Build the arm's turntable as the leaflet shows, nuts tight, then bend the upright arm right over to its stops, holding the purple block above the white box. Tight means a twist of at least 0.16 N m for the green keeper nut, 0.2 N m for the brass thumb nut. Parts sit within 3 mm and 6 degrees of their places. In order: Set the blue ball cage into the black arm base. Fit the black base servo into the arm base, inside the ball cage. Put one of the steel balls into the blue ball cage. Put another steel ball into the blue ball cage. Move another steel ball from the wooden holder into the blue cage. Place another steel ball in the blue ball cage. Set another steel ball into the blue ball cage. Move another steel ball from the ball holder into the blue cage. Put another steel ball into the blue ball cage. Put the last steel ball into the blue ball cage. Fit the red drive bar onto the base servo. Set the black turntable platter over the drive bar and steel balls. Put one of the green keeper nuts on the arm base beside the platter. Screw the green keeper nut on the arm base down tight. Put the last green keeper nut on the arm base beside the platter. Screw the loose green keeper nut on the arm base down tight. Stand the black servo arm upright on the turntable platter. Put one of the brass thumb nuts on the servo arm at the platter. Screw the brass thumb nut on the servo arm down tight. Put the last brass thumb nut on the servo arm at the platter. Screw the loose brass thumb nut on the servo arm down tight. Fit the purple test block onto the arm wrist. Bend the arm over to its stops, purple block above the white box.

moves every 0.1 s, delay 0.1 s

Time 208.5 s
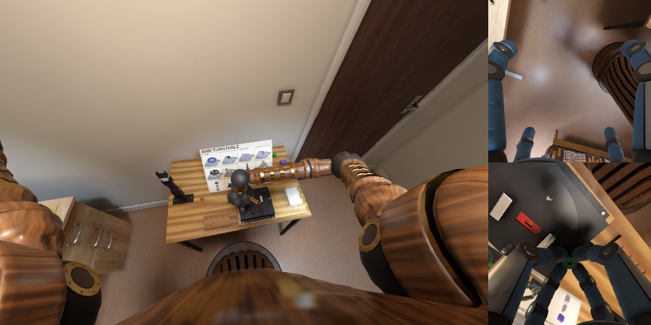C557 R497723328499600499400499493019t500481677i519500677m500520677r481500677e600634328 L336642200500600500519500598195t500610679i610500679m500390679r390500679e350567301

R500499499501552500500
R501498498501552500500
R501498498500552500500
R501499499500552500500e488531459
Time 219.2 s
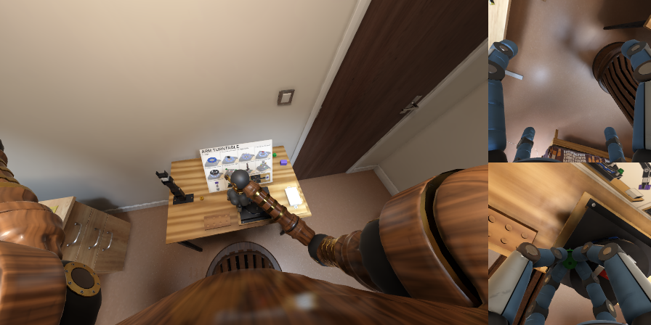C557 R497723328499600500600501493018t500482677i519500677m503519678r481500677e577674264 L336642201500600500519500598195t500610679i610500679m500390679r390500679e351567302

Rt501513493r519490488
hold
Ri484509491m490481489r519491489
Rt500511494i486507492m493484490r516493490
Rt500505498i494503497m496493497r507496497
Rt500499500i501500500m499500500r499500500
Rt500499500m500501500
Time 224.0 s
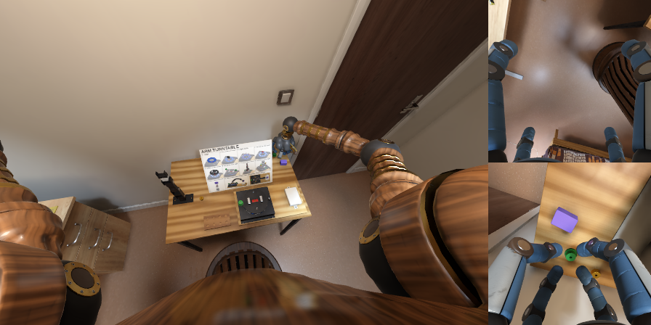C557 R561726421500600509401499516038t500471679i529500679m500529678r471500679e614614334 L335642200500600500519500598195t500610679i610500679m500390679r390500679e350567301

R490512518501483498500
R495507508501491499500
hold
hold
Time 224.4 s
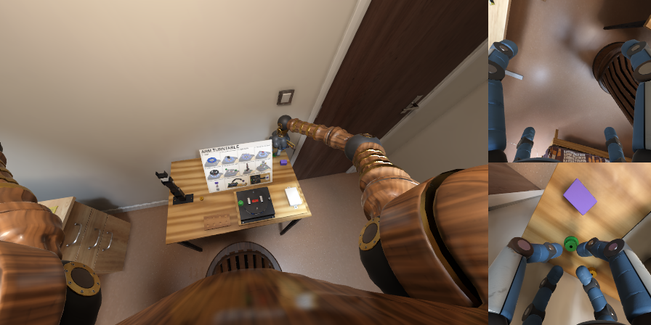C557 R558729426500600510400500499038t500471679i529500679m500529678r471500679e607615338 L336642200500600500519500598195t500610679i610500679m500390679r390500679e350567301

R501500498501500500500
R501501499
R501506499
R501513499
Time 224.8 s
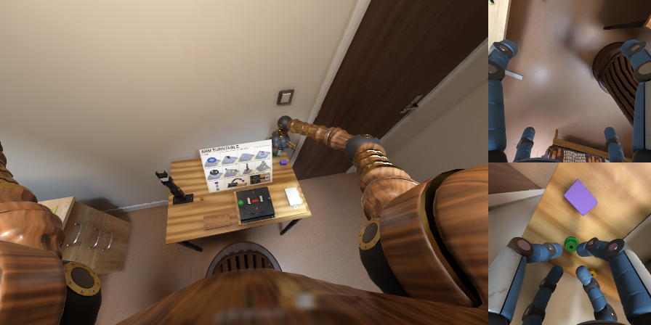C557 R558730426500599510400500499038t500471679i529500679m500529678r471500679e607615338 L335642200500600500519500598195t500610679i610500679m500390679r390500679e350567301

R500521499
R500525499
R501521498
R501514499e488505502
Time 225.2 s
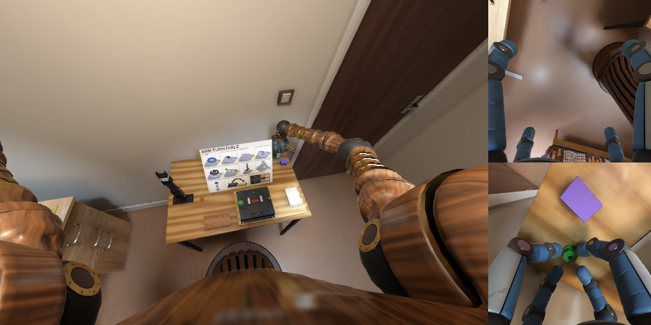C557 R558740426500600510400500499038t500471679i529500679m500529678r471500679e602621337 L336642200500600500519500598195t500610679i610500679m500390679r390500679e350567301

R501507499
hold
hold
R501500499
Rt500501500i499500500m500499500r501500500
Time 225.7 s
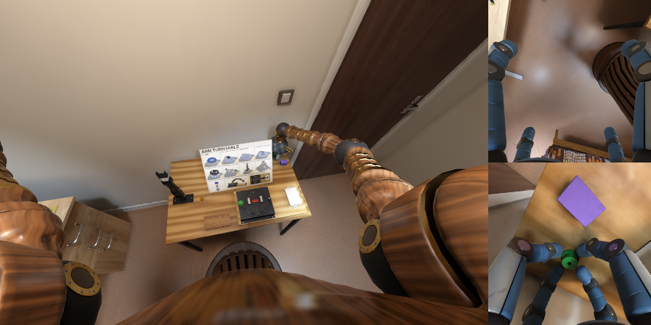C557 R558742426500599510400500499038t500471679i528500679m500529678r471500679e600621338 L336642200500600500519500598195t500610679i610500679m500390679r390500679e350567301

Rt500504500i496500500m500496500r504500500
Rt500504500
Rt500504500i496500500m500496500r505500500
Rt500504500i496500500m500496500r505500500
Rt500504500i496500500m500496500r505500500
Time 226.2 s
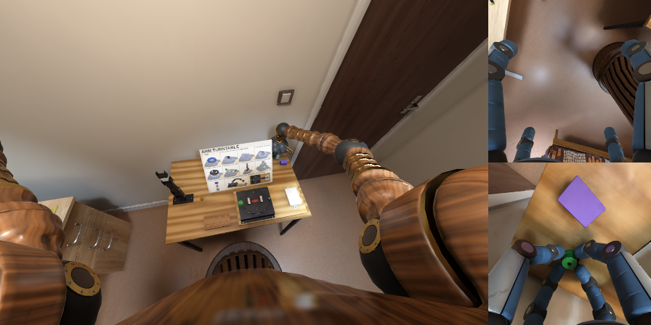C557 R558742426500599510400500499028t500476679i523500678m500524679r477500679e600621338 L336642200500600500519500598195t500610679i610500679m500390679r390500679e350567301

Rt500504500i496500500m500495500r505500500
Rt500504500i496500500m500495500r505500500
Rt500505500i501500500m500498500r500500499
Rt500503498i495500497m500495497r506500496
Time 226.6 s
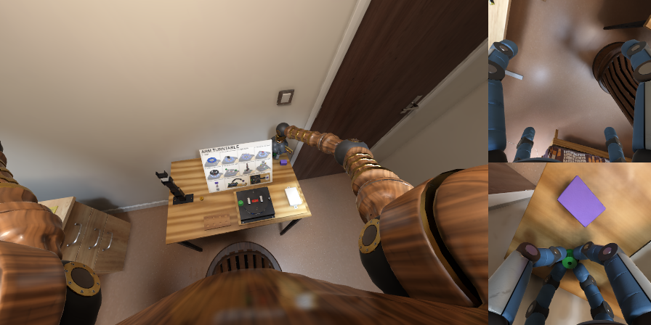C557 R558742426500599510400500499022t500480679i521500679m500521680r479500680e600621338 L336642200500600500519500598195t500610679i610500679m500390679r390500679e350567301

Rt500507495i488500493m500488493r513500493
Rt500510493i482500490m500482489r519500490
Rt500511494
Rm500484491r517501491
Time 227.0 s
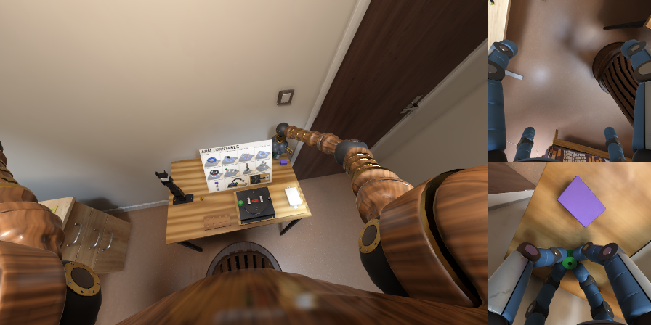C557 R558742426500599510400500499019t500481678i519500678m500520678r481499678e600621338 L336642200500600500519500598195t500610679i610500679m500390679r390500679e350567301

hold
hold
R501494499500499500500
R502488497500498500500
R506483492500492499500
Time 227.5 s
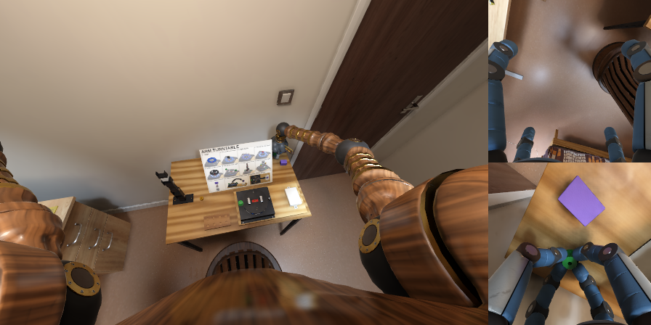C557 R558741426500599510400500498019t500481678i519500678m500520678r481499678e601621338 L336642200500600500519500598195t500610679i610500679m500390679r390500679e350567301

R509480484499485499500
R514474476499478499500e534483492
R518469470499471498500e540476489
R520466466498468498500e540473488
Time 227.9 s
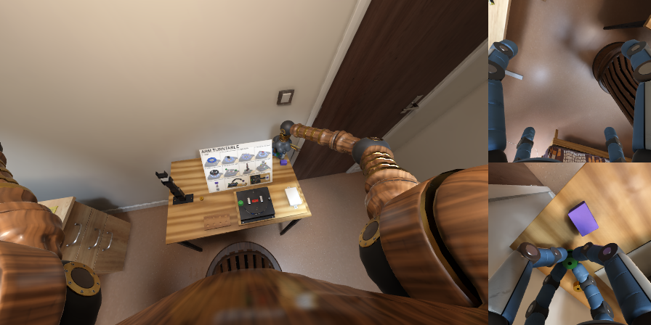C557 R563729417500599510406503466019t500481678i519500678m500520678r481499678e618612333 L336642200500600500519500598195t500610679i610500679m500390679r390500679e350567301

R519465465497466498500
R517467464497465498500
R513468463497465499500
R508472462496465499500e524470490
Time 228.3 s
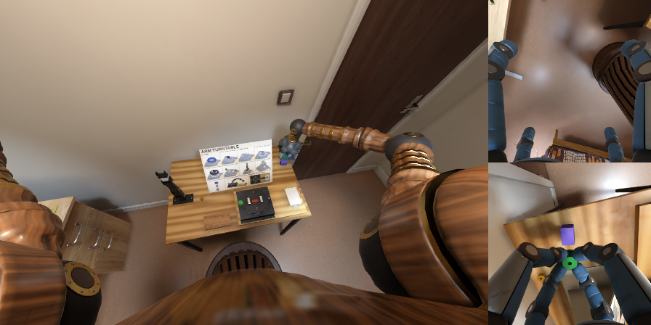C557 R570714401499600508435505424019t500481678i519500678m500520678r481499678e635600326 L335642200500600500519500598195t500610679i610500679m500390679r390500679e350567301

R501477462496465499500e517473494
R491484462496465500500e510479498
R483490461495467501500e504484502
R478494459495468502500
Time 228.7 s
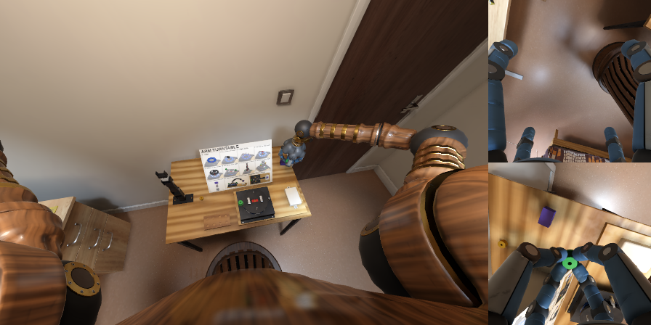C557 R568707387497600503476502403019t500481678i519500678m500520678r481499678e640591324 L335642200500600500519500598195t500610679i610500679m500390679r390500679e350567302

R474497456496468502500
R473499453497468502500
R473500452498469502500
R473501452499471502500
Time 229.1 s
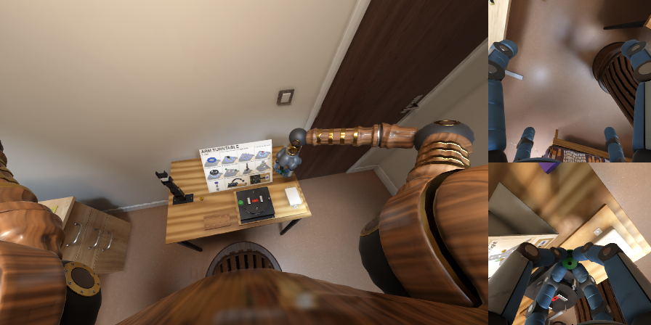C557 R555706365495600496529498404019t500481678i519500678m500520678r481499678e640587325 L335642200500600500519500598195t500610679i610500679m500390679r390500679e350567301

R472502451499472503500e491497510
R473504452499472503500e487499513
R475506454500473503500i484499492m501484492r516502492e486504512
R479511461500478502500e487510510
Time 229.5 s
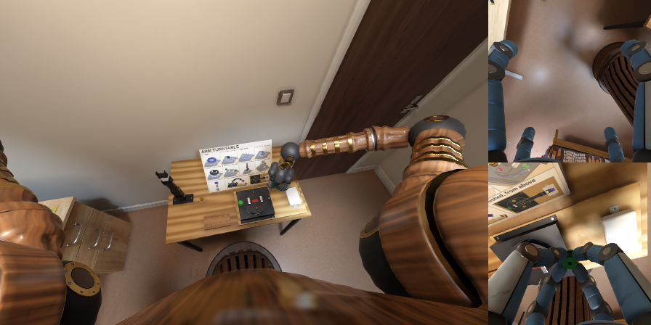C557 R543708344494600494566499425019t500481678i519500678m500520678r481499678e636587329 L335642200500600500519500598195t500610679i610500679m500390679r390500679e350567302

R485516471499484502500
R492519483499491501500
R498518494
R500511498t500509495i486500493m500486492r514501493
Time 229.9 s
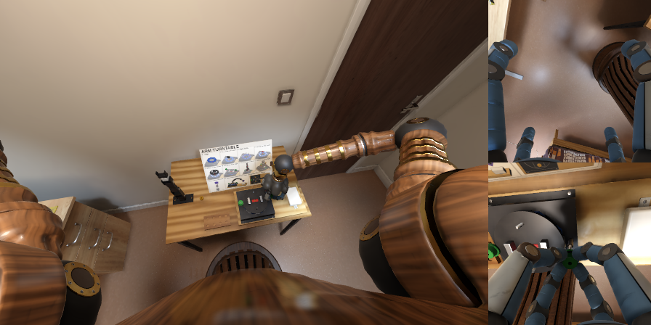C557 R539716336494600492577500437019t500481678i519500678m500520678r481500678e632593332 L335642200500600500519500598195t500610679i610500679m500390679r390500679e350567302

R501503500500500501500t500507497i489500495m500488494r511501495
R502500500t500507496i489500494
hold
hold
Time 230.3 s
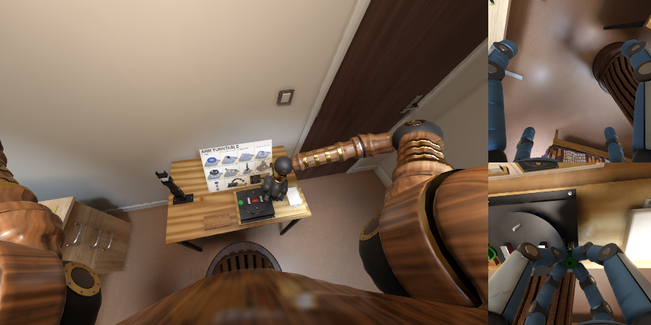C557 R539717336493599492577500437019t500481678i520500678m500520679r481500679e632593331 L335642200500600500519500598195t500610679i610500679m500390679r390500679e350567302

R500501500
R500502500
R500503500
R501504499
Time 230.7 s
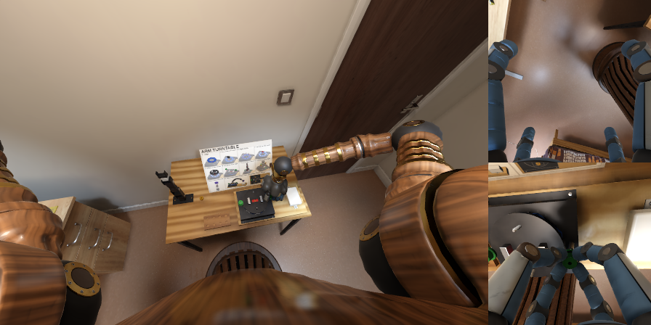C557 R538718336493599492577500437019t500481678i519500678m500520679r481500679e631594331 L335642200500600500519500598195t500610679i610500679m500390679r390500679e350567302

R501505499
R501505499
R501505499
R501505499
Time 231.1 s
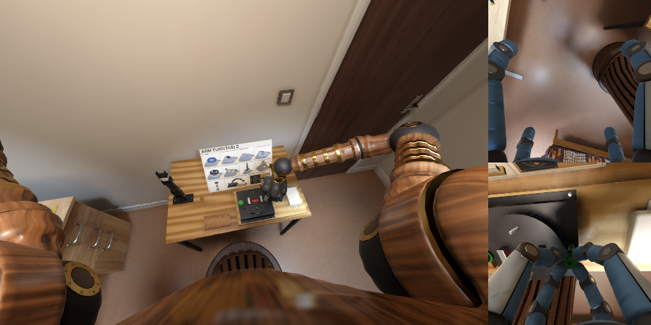C557 R538720336493599492577500437019t500481678i519500678m500520679r481500679e631595331 L335642200500600500519500598195t500610679i610500679m500390679r390500679e350567302

R501505499
R501505499
hold
R501499499t500509495i487500494m500486492r515501492
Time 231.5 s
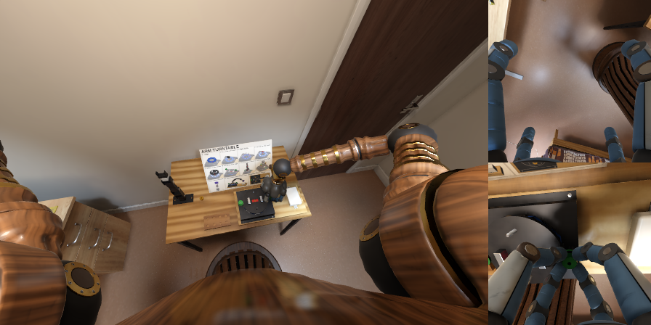C557 R538722336493599492577500437019t500481678i519500677m500520678r480500679e631596331 L335642200500600500519500598195t500610679i610500679m500390679r390500679e350567302

hold
hold
Ri488500494
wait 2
Rt500505497i493500497m500492496r509501496
Rt500501500i499500500m500499500r501500500
Rt500499500i501500500m500501500r499500500
Rt500499500i502500500m500501500r499500500
Rt500498499i502500499m500502499r498500499
Rt500497499i503500499m500503499r497500499
Ri503500500
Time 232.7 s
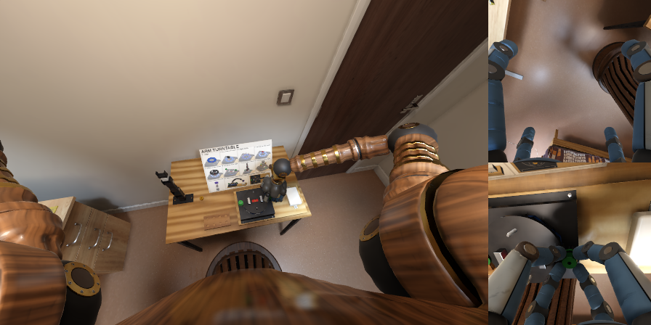C557 R538722336493599492577500437024t500478678i522500678m500522678r478499679e631596331 L335642200500600500519500598195t500610679i610500679m500390679r390500679e350567302

Rt500498500r496500500
Rt500499501i502500501m500502501
Rt500499501r499501500
Rt500499501
Ri501500501
hold
R501500498502499498500
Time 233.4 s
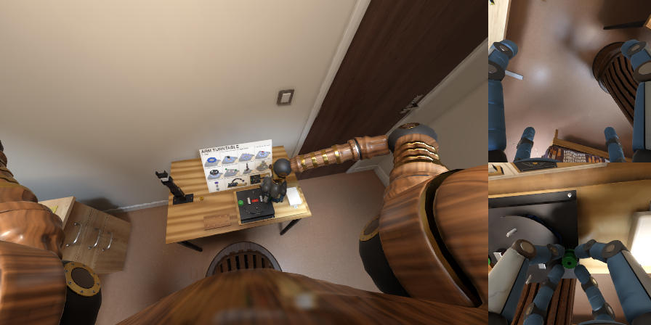C557 R538722336493599492577500437031t500475679i525500679m500525679r474500679e631596331 L335642200500600500519500598195t500610679i610500679m500390679r390500679e350567302

R500500497506498495500
R499499497508497494500
R499499498505496496500
R500500499501494499500
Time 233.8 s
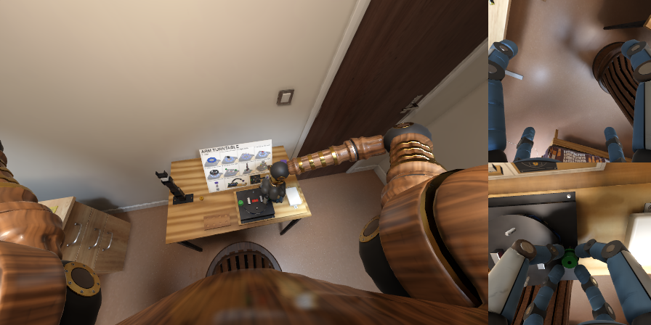C557 R538722336500600500580500439031t500475679i526500679m500525679r474500679e627597334 L335642200500600500519500598195t500610679i610500679m500390679r390500679e350567302

R502500500500493500500
R502500499500494500500
hold
hold
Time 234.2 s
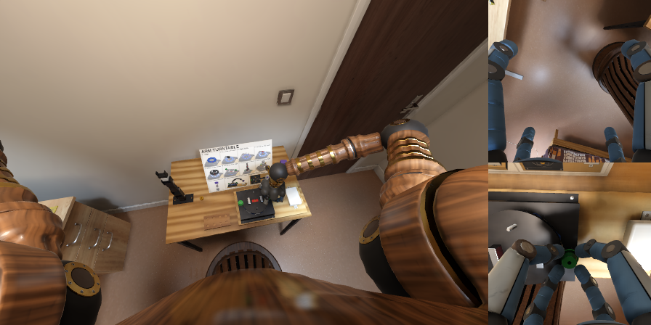C557 R538722336500600500584500446031t500475679i526500679m500525679r474500679e626595335 L336642200500600500519500598195t500610679i610500679m500390679r390500679e350567302

hold
R501499500500502500500t500505500i495500500m500495500r505500500
R501499500500504500500
R501499499500508501500t500505500i495500500m500495500r505500500
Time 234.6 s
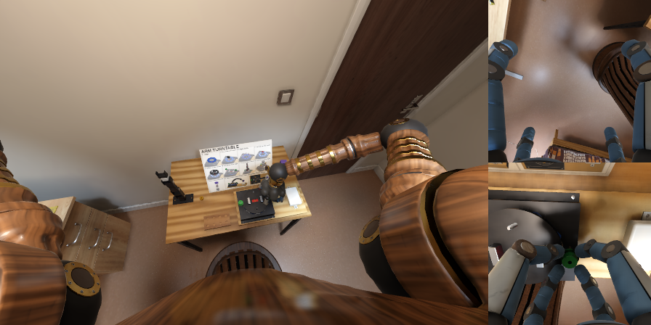C557 R538722336501600500584499445026t500477679i524500679m500523679r476500679e626596335 L335642200500600500519500598195t500610679i610500679m500390679r390500679e350567302

R501500499500513501500t500503499i495500498m500496498r504500498
R501500499500521500500t500506496i490500495m500490495r509500495
R501500499500530500500t500509495i486501492m500487493r512500493
R501499499500541500500i488501493e513534470
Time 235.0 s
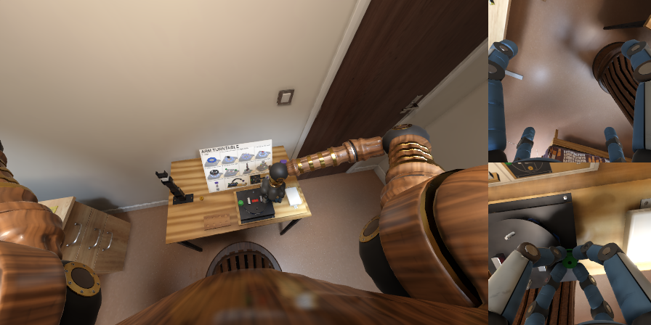C557 R538722336500600500571500430021t500480679i520499679m500520678r480500678e629599332 L335642200500600500519500598195t500610679i610500679m500390679r390500679e350567302

R501499499501549500500t500510495i484501492m499485492r514499493
R501499499501552500500t500511494i484501491m499484491r515499492
R501499499500552500500e505541461
R501499499500552499500
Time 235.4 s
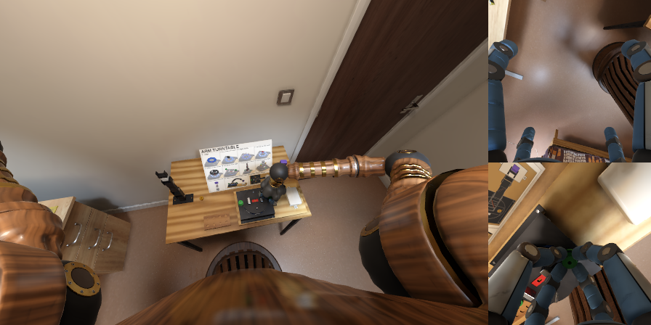C557 R538722336499600500499500400019t500481678i519499678m500519678r481500678e635620312 L335642200500600500519500598195t500610679i610500679m500390679r390500679e350567302

R501499499500553499500e497542459
R501499499500553500500
R501499499501552500500e489540457
R501499499501552499500
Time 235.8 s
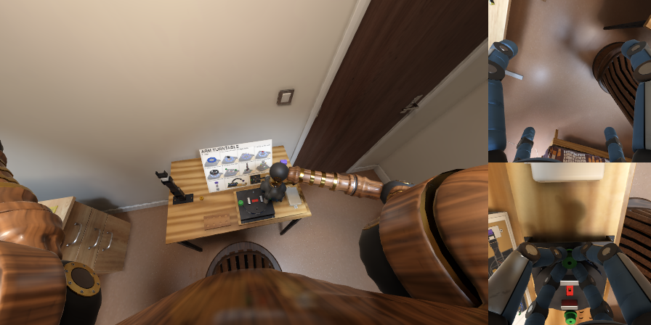C557 R538722336499600499427499432019t500481678i519500678m499519678r481500678e633638293 L335641200500600500519500598195t500610679i610500679m500390679r390500679e350567302

R501499499500553499500
R501499499500553500500e475536459
R501499499500552500500
R501499499500552499500e468532462
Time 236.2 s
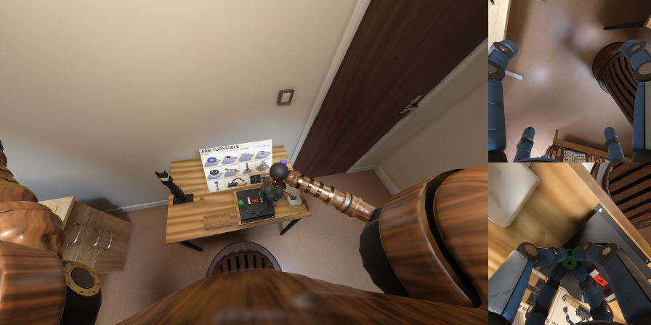C557 R538722336499600500400499495019t500481678i519500678m499519678r481500678e626650279 L335641201500600500519500598195t500610679i610500679m500390679r390500679e350567302

R501499499500552499500
R500499499500552499500e464526467
R501499499500553499500
R501499499500553500500e464519474
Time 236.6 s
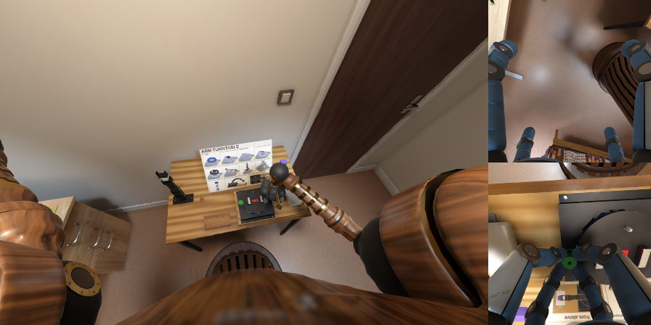C557 R538722336500600500427500568019t500481678i519500678m499519678r481500678e612662263 L335642201500600500519500598195t500610679i610500679m500390679r390500679e350567302

R501499499500552500500
R501498499500550499500
R501498499500548499500e487505495
R501499499500548500500e498501501
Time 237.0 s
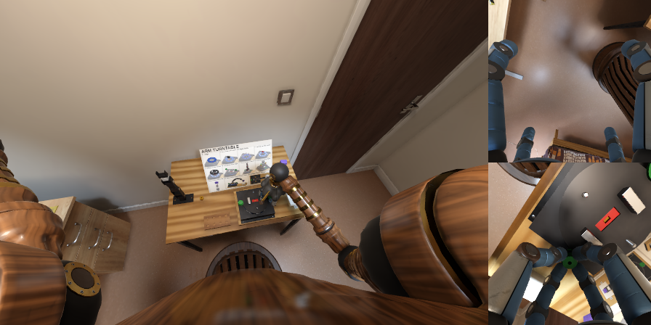C557 R538722336500600500507500600019t500481678i519500678m499519678r481500678e598669253 L336642201500600500519500598195t500610679i610500679m500390679r390500679e351567302

R501499499500548500500e500500502
R501498499500548500500e499500501
R501498499500548500500e499500501
R501498499500545500500e502499503
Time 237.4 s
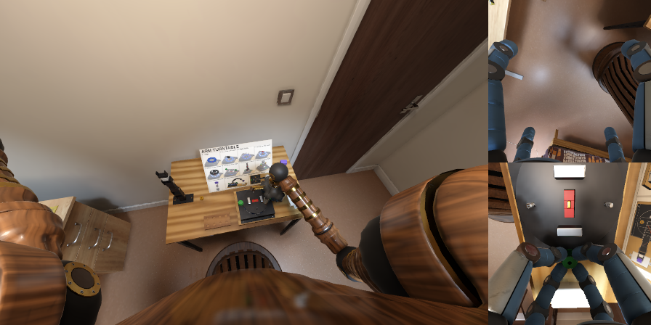C557 R538722336500600500565500576019t500481678i519500678m500519678r481500678e598669253 L336642201500600500519500598195t500610679i610500679m500390679r390500679e351567302

R501498499500538500500e508497506
R501498499501527500500e509497507
R501498499501513501500
R501498499500504501500
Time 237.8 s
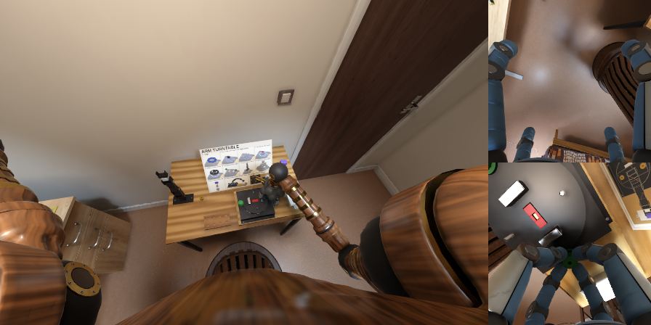C557 R538722336501600500596499528019t500481678i519500678m499519678r481500678e601668255 L336642201500600500519500598195t500610679i610500679m500390679r390500679e351567302

Rt500507496i490501494m500489494r509500495
hold
hold
hold
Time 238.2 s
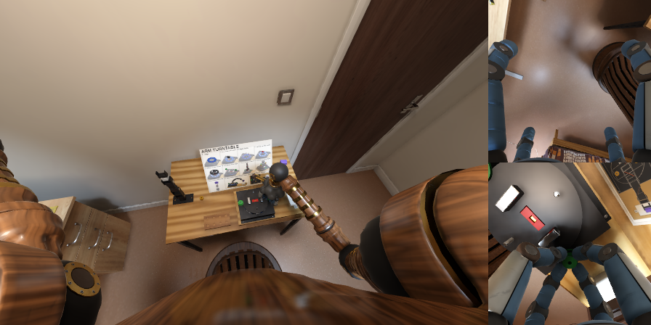C557 R538722336500600500597500525019t500481678i520500678m500519678r481500678e601668254 L336642201500600500519500598195t500610679i610500679m500390679r390500679e350567302

R501497499
hold
Rt500508496i488500494m500488494r510500495
Rt500509495i487500493m500486492r512500494
Rt500511494i485500492m500485491r514500493
R501498499500499500500t500509495i487500493m500487493r512500494
R501498499500496500500t500503499i495500498m500495498r504500498e510495508
R501498499501491500500t500499500i501500500m500501500r499500500e520490515
R501498499501481500500t500499500i501500500m500501500r498500500
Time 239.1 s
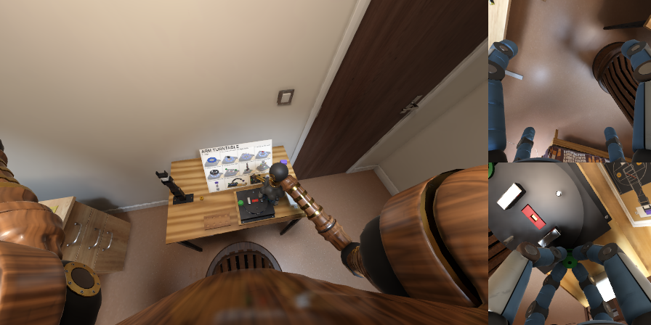C557 R538722336500600500595500532021t500480679i520500679m499520679r480499678e606666258 L336642201500600500519500598195t500610679i610500679m500390679r390500679e351567302

R501498499500471500500t500498500i502500500m501502500r498500500
R501499499500461500500t500498500i502500500m501502500r498500500
R501500499500454501500t500497499i502499499m501503499r498501499
R502500500499450501500
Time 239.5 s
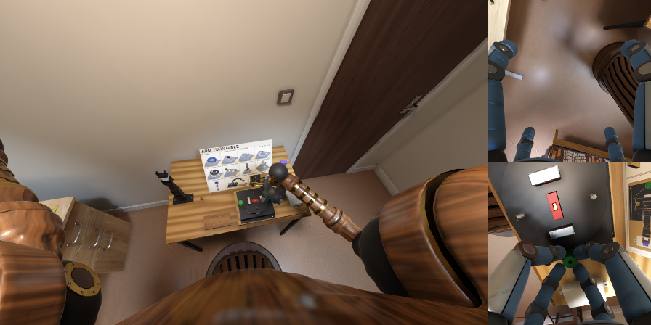C557 R538721336501600501563499578026t500477678i523500678m500523678r478500678e617659268 L336642201500600500519500598195t500610679i610500679m500390679r390500679e351567302

R502500500499449500500t500499500i501500500m500501500r499500500
R501500499500449501500t500499501i501500501m500501501r498500501
R501499499500450501500t500499501i502501501m500501501
R501499499500454501500r498500501e516475529
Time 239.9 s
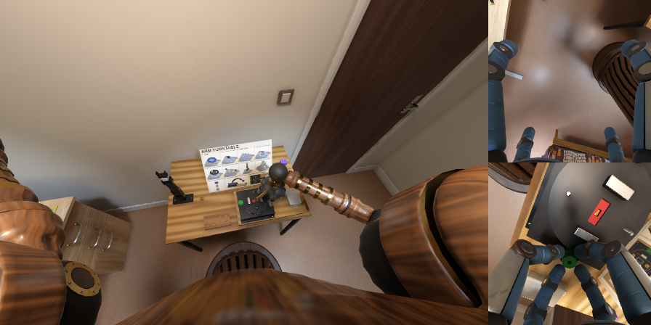C557 R538722336501600500500500600030t500475678i524499679m500525679r476500678e626649281 L335642201500600500519500598195t500610679i610500679m500390679r390500679e350567302

R501499499499458501500t500499500m500501500
R502500499499457500500
R502500500500453500500
R501500499500451501500
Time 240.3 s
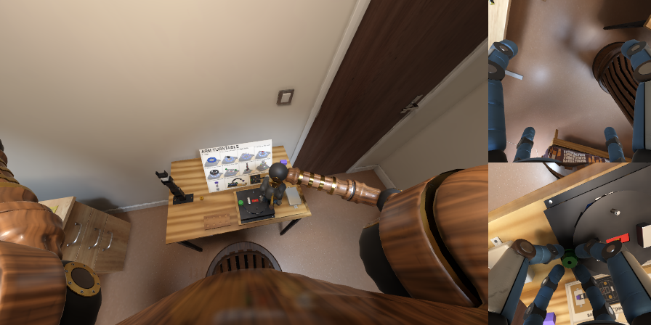C557 R538722336501600500429500571032t500474679i525500679m500526679r475500679e634632300 L335642201500600500519500598195t500610679i610500679m500390679r390500679e350567302

R501499499499450501500
R501499499499449500500
R501499500500449500500
R501499499500450501500
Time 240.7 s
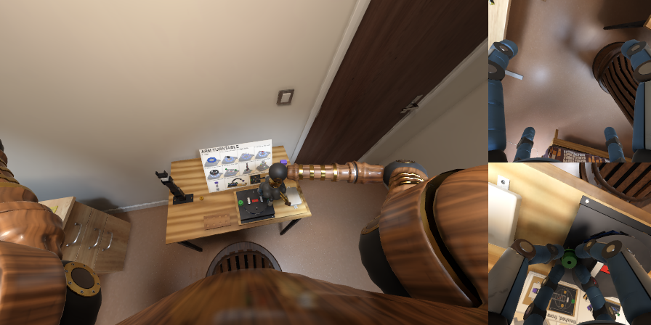C557 R538722336501600501400501501032t500474679i526500679m500526679r475500679e634615318 L335642201500600500519500598195t500610679i610500679m500390679r390500679e350567302

R501499499499450501500
R502499499499449500500
R502499499500449500500
R501499500500450501500
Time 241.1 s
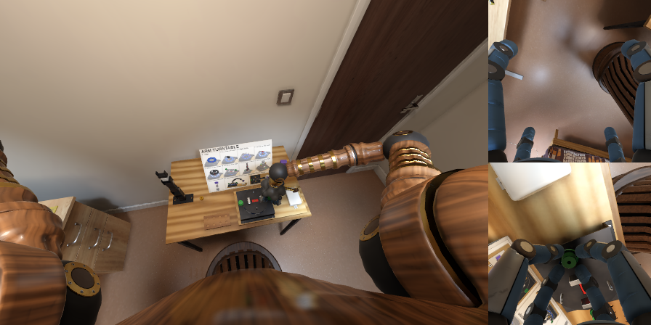C557 R538721336501600500422501438032t500474679i526500679m500526679r475500679e630602330 L335642200500600500519500598195t500610679i610500679m500390679r390500679e350567302

R501499499500450500500
R501499499500449500500
R501499499499449500500
R501499500499453500500e473473521
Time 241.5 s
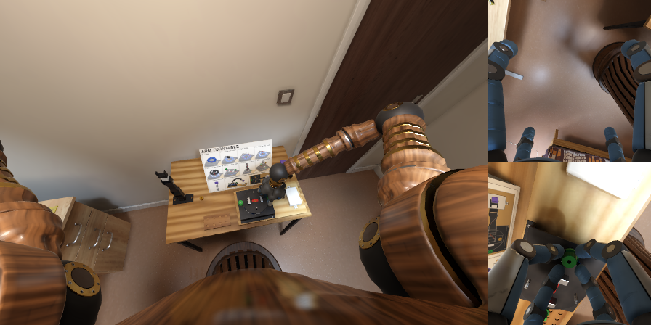C557 R538721336500600500498500400032t500474679i526500679m500526679r475500679e615582346 L335642200500600500519500598195t500610679i610500679m500390679r390500679e350567302

R501499500500461500500e492492506
R502500499500472500500e505504497
R502500498500487500500
hold
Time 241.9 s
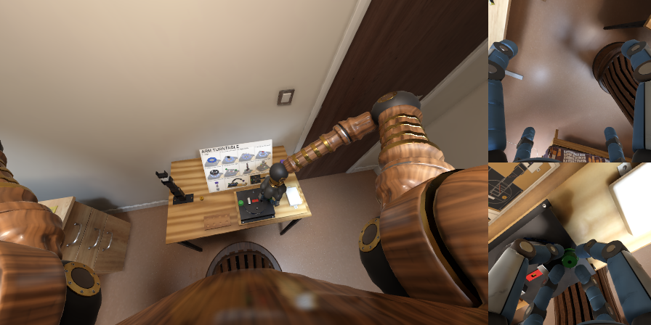C557 R538721336500600500539500408032t500474679i526500679m500526679r475500679e614580347 L336642200500600500519500598195t500610679i610500679m500390679r390500679e350567301

hold
hold
hold
hold
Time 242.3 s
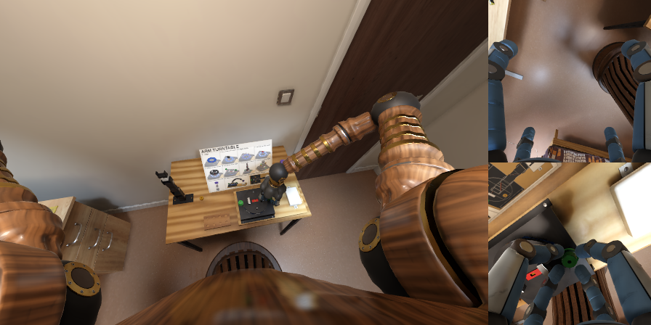C557 R538721336500600500539500408032t500474679i526500679m500526679r475500679e614581347 L335642200500600500519500598195t500610679i610500679m500390679r390500679e350567301

R501501499
hold
hold
hold
R501500500500501500500t500505500i495500500m500495500r504500500e506505496
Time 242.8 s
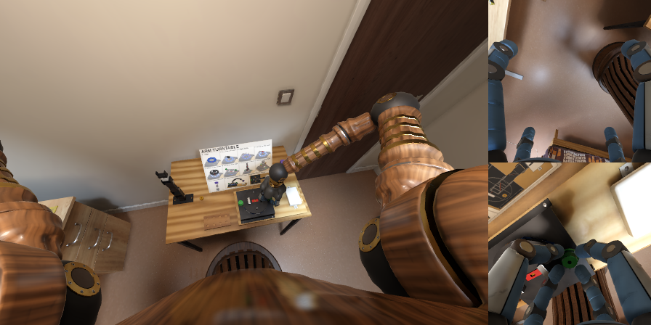C557 R538722336500600500539500408032t500474679i526500679m500526679r475500679e614581347 L336642200500600500519500598195t500610679i610500679m500390679r390500679e350567302

R502500500500504501500e512510491
R502500499500508501500t500505500i495500500m500495500r505500500e512510491
R501499499500512500500t500501500i497500499m500497499r503500499
R501499499500521500500t500505497i491500496m500492496r508500496
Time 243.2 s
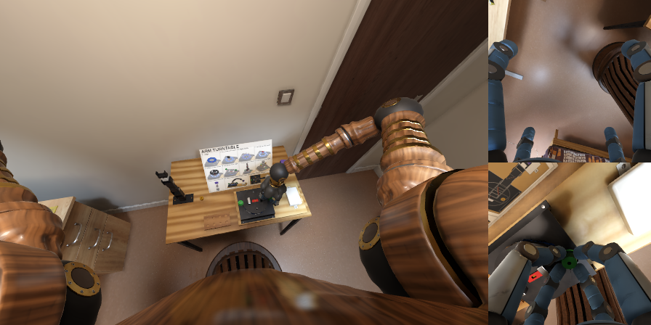C557 R538722336500600500533500406023t500479679i521500679m500522679r478500679e618584344 L336642200500600500519500598195t500610679i610500679m500390679r390500679e350567302

R500500499500530500500t500510495i486500492m500486492r514500492
R501500499500541500500t500511494i483500491m499484491r517499491
R501499499500549500500
R501499499500552500500
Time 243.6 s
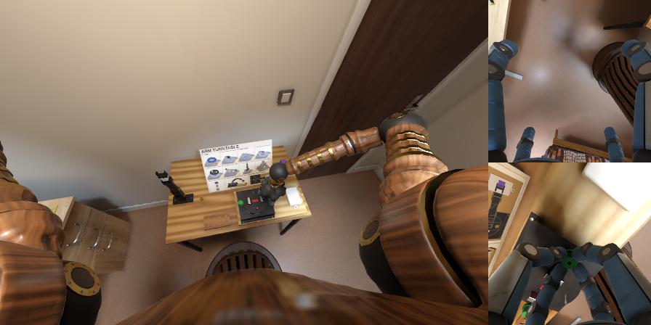C557 R538722336500600500479500402019t500481678i519500678m500519678r480501678e628598333 L336642200500600500519500598195t500610679i610500679m500390679r390500679e350567301

R501499499501552500500
R500499499501552500500
R500499499500553500500
R501499500500553500500
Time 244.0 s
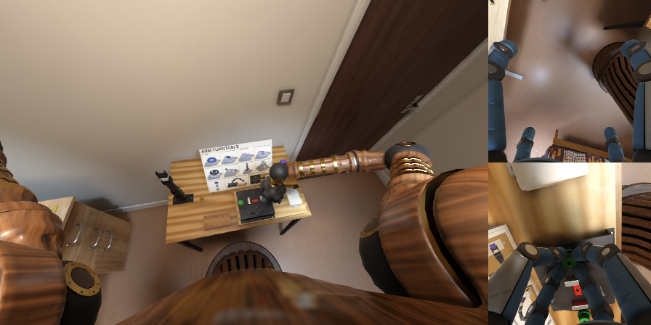C557 R538722336500600500421500439019t500481678i519500678m500519678r480501678e633611321 L335641200500600500519500598195t500610679i610500679m500390679r390500679e350567302

R501499499500552500500
R501499499501552500500e497542457
R501499499501553499500
R501499499500553499500i485501491r515498491
